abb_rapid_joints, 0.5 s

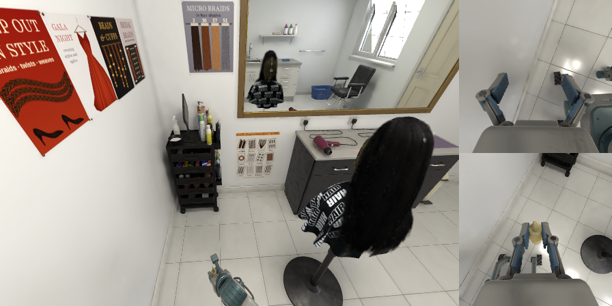R joints -2 11 -20 129 -7 -79 21, 439 -163 759, 68 2 -74, 4 -100 1, 22. L joints -25 12 -2 113 0 -55 -1, 309 290 562, 47 8 -88, -15 -97 -17, 96. Torso joints 308. Base. Head -30 35. Camera 106 -44 1629, 71 -41 -58, -50 -87 0
T_ROB_R: MoveAbsJ [-2.4,11.4,-19.9,129.1,-7.2,-78.9,20.7], vmax, fine, tool0;
T_ROB_R: g_MoveTo 21.6;
T_ROB_L: MoveAbsJ [-25.1,12.4,-2.3,112.5,0.3,-55.4,-0.5], vmax, fine, tool0;
T_ROB_L: g_MoveTo 96.0;
Set_torso [307.9];
Set_base [0.0,0.0,0.0];
Set_head [-30.1,35.1];

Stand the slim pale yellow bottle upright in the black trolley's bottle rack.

T_ROB_R: MoveAbsJ [-2.4,11.3,-20.0,129.1,-7.4,-79.1,20.7], vmax, fine, tool0;
T_ROB_R: g_MoveTo 15.9;
T_ROB_L: MoveAbsJ [-25.2,12.5,-2.3,112.5,0.4,-55.2,-0.5], vmax, fine, tool0;
Set_base [0.0,0.0,-5.1];
Set_head [-30.2,35.1];
